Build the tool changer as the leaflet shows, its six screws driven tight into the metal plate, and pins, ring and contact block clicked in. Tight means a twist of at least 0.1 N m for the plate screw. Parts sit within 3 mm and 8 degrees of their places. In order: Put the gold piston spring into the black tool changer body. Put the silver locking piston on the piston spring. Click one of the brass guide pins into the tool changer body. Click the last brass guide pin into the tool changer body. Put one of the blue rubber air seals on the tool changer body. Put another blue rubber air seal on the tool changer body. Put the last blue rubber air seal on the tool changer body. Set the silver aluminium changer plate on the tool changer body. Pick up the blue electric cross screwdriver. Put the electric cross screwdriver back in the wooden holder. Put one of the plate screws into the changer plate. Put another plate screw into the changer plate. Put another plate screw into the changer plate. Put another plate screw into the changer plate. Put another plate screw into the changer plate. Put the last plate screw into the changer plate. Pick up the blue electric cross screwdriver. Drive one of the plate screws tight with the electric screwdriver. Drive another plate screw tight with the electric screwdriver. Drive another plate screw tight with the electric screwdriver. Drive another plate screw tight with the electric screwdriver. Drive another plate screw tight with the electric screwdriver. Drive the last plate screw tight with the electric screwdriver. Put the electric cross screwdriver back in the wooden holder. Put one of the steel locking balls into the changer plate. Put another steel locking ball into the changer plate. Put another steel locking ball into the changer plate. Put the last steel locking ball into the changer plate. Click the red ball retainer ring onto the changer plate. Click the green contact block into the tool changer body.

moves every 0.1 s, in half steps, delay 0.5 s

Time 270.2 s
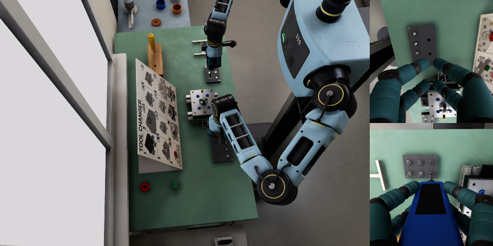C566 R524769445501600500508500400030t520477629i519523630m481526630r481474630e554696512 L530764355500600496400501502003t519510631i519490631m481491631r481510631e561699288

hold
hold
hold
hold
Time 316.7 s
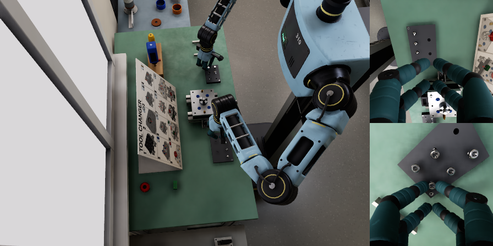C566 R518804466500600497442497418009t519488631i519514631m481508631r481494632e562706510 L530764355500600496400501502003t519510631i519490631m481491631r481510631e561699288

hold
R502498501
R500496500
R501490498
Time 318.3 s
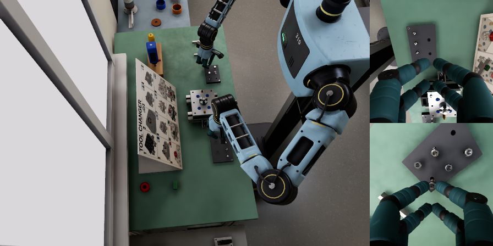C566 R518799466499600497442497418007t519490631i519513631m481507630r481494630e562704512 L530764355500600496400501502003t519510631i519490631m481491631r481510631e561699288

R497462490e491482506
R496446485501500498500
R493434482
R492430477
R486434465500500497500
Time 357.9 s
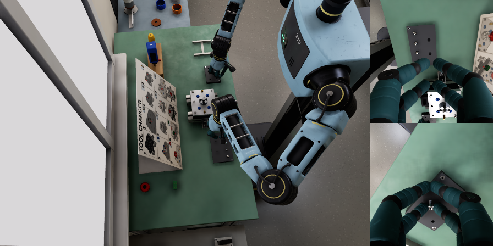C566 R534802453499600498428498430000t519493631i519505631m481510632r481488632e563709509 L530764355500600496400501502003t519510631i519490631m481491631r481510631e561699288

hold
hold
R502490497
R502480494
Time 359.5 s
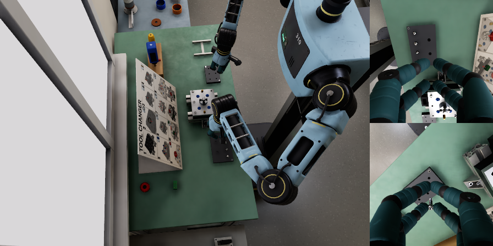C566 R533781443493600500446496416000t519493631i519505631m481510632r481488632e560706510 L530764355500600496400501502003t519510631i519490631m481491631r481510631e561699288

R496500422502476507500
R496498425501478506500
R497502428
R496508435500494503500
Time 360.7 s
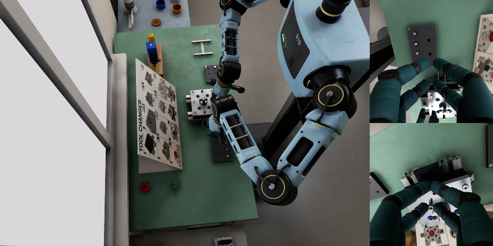C566 R529784406485599501473497404000t519493631i519505631m481510632r481488632e546722479 L530764355500600496400501502003t519510631i519490631m481491631r481510631e561699288

hold
hold
hold
hold
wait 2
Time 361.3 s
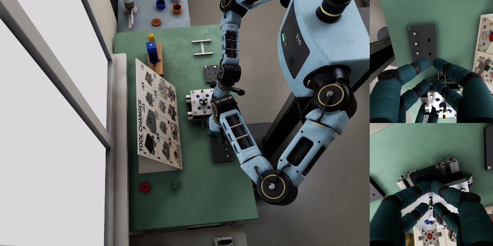C566 R529785406485599500473496404000t519493631i519505631m481510632r481488632e546722479 L530764355500600496400501502003t519510631i519490631m481491631r481510631e561699288

R503500502
hold
R504502501
R503502500
R503506500
R502506501
R502508501
R502508501
R502510501
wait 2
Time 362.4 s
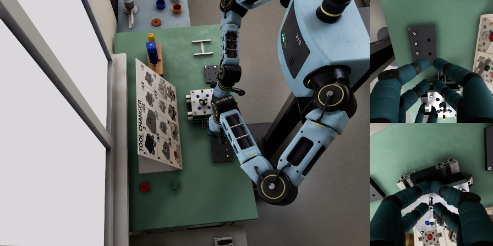C566 R530786406485599500473496404000t519493631i519505631m481510632r481488632e547723478 L530764355500600496400501502003t519510631i519490631m481491631r481510631e561699288

hold
R502500501
Rt500500499i500499499m500496498r500505498
Rt500494500i500506500m500502499r500499499
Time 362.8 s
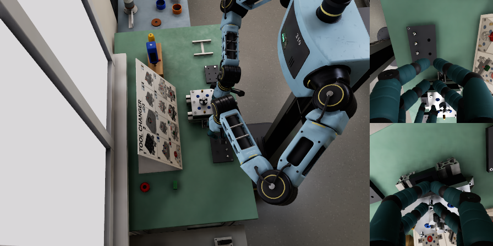C566 R530787406485599500473496404000t519493631i519505631m481510632r481488632e547723478 L530764355500600496400501502003t519510631i519490631m481491631r481510631e561699288

Rt500491500i500511500m500506499r500495499
Rm500507499
Rr500496500
Ri500504500m500503500r500498500
Rt500499500
hold
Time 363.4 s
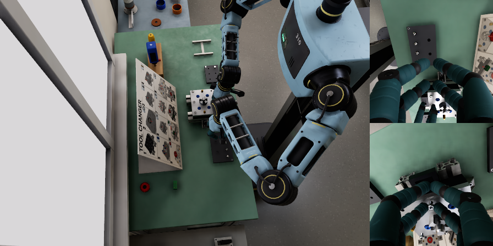C566 R530788406485599500473496404002t519490630i519508631m481512631r481487632e547723478 L530764355500600496400501502003t519510631i519490631m481491631r481510631e561699288

hold
R502490501
R502478504
R504460518498500499500
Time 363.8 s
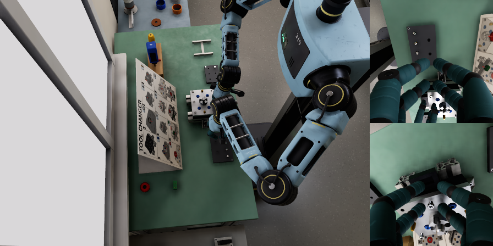C566 R530788406485599500473496404018t519483631i519517631m481517631r481483631e547723478 L530764355500600496400501502003t519510631i519490631m481491631r481510631e561699288

R506452539
R508460566499502494500e502468564
R510478587499504492500
R509494602500506490500
R507502608500506490500
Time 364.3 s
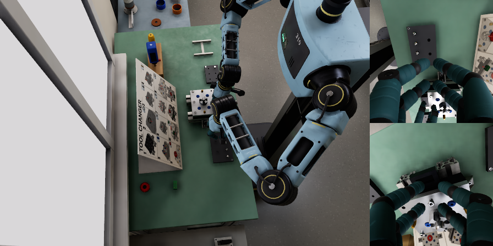C566 R530784406485599500473496404018t519483631i519517631m481517631r481483631e547722480 L530764355500600496400501502003t519510631i519490631m481491631r481510631e561699288

R509504609500506490500
R510504607497506490500
R511504606497506490500
R513512607498506489500
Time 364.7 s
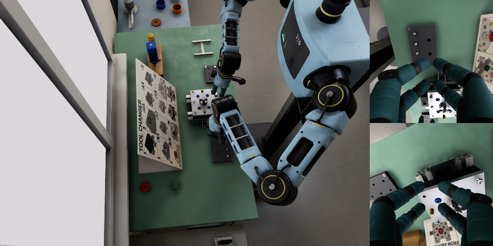C566 R531779420488599499471496404018t519483631i519517631m481517631r481483631e549716493 L530764355500600496400501502003t519510631i519490631m481491631r481510631e561699287

R512528601500504490500
R508544593499504492500
R506558575499504494500
R507564558
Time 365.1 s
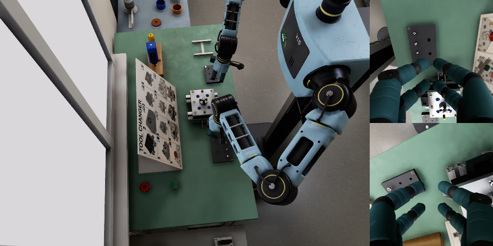C566 R532780438494600498468496405018t519483631i519517631m481517631r481483631e557707508 L530764355500600496400501502003t519510631i519490631m481491631r481510631e561699287

R508562543
R508554533
R508540523
R505524514
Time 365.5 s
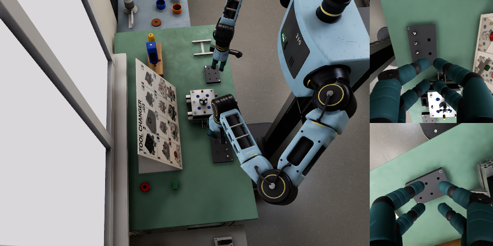C566 R534787455500600497465497406018t519483631i519517631m481517631r481483631e564699515 L530764355500600496400501502003t519510631i519490631m481491631r481510631e561699287

R502512507
hold
hold
hold
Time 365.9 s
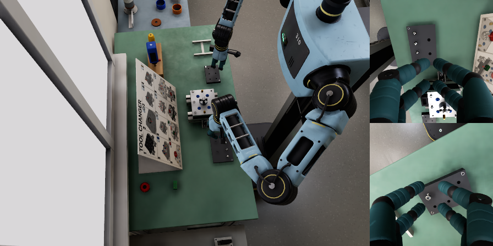C566 R535797461500600497464497407018t519483631i519517631m481517631r481483631e566701515 L530764355500600496400501502003t519510631i519490631m481491631r481510631e561699287

hold
hold
hold
R502498497
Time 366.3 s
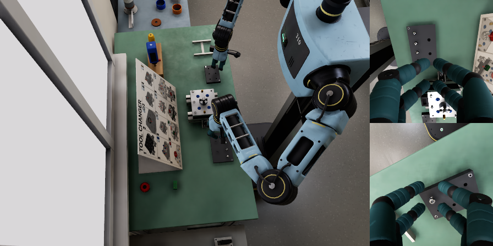C566 R535799462500600497464497407018t519483631i519517631m481517631r481483631e566701515 L530764355500600496400501502003t519510631i519490631m481491631r481510631e561699288

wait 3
R501502498
R501506498
R501510498
R501514498
R501516498
R501516498
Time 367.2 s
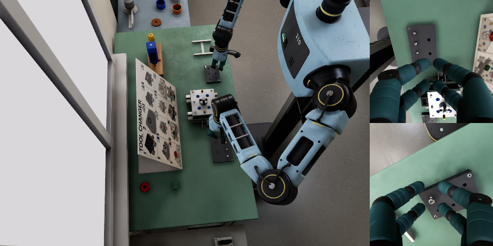C566 R535799462500600497464497407018t519483631i519517631m481517631r481483631e566701515 L530764355500600496400501502003t519510631i519490631m481491631r481510631e561699288

R501514498
R501512498
hold
R503504500
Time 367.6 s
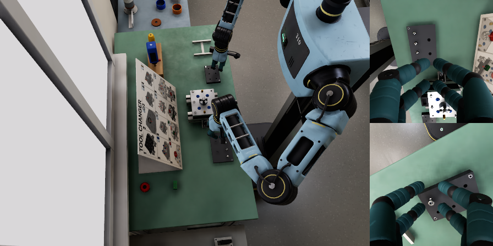C566 R535801462500600497464497407018t519483631i519517631m481517631r481483631e565703514 L530764355500600496400501502003t519510631i519490631m481491631r481510631e561699288

R503502500
hold
hold
Rt500504500i500496500m500496500r500505500
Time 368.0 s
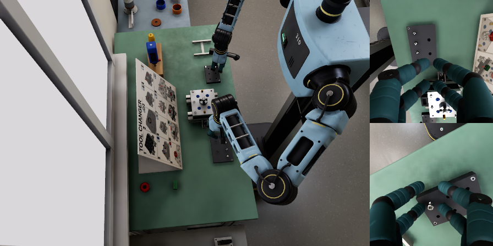C566 R534803462500600497464497407018t519483631i519517631m481517631r481483631e565704513 L530764355500600496400501502003t519510631i519490631m481491631r481510631e561699288

hold
Rt500504500i500496500m500496500
Rt500504500i500495500m500496500r500505500
Rt500504500m500496500r500504500
Rt500504500i500496500m500496500r500504500
Rt500504500i500495500m500501500r500499500
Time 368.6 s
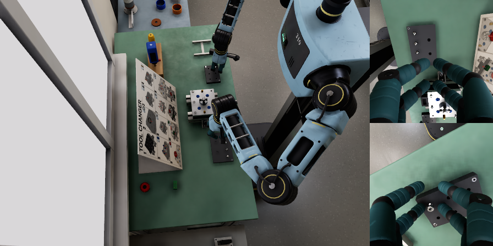C566 R534804462500600497464497407015t519485631i519516631m481516631r481484631e565704513 L530764355500600496400501502003t519510631i519490631m481491631r481510631e561699288

Rt500504500m500501500
Rt500504500i500495500
Rt500501500i500498499m500497499r500503499
Rt500501499i500496498m500494498r500506498
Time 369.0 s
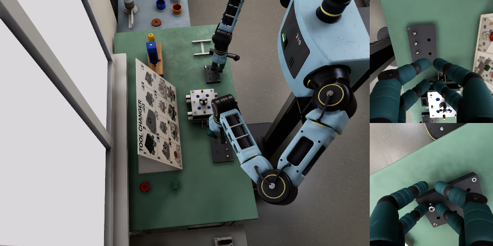C566 R535804462500600497464497407005t519490631i519511631m481513631r481488631e565704513 L530764355500600496400501502003t519510631i519490631m481491631r481510631e561699288

hold
Rt500503499i500495498m500494498r500507498
hold
hold
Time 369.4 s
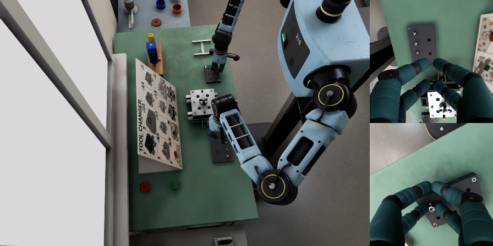C566 R534804462500600497464497407000t519493631i519507631m481513631r481488631e565704513 L530764355500600496400501502003t519510631i519490631m481491631r481510631e561699288

hold
R502498501
R502496501
R503490500i500496498
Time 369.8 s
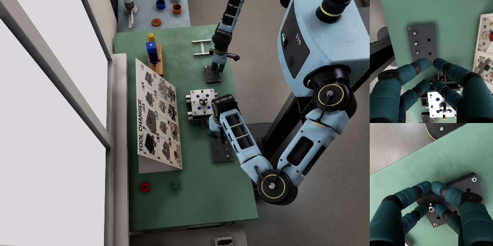C566 R535804462500600497464497407000t519493631i519506631m481512631r481489631e565704513 L530764355500600496400501502003t519510631i519490631m481491631r481510631e561699288

R503486500
R503482500
R503482500
R501484498
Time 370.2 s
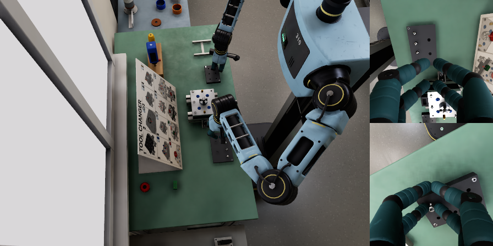C566 R535804462500600497464497407000t519494631i519507631m481512631r481489631e565704513 L530764355500600496400501502003t519510631i519490631m481491631r481510631e561699288

R500488500
R500490500
hold
hold
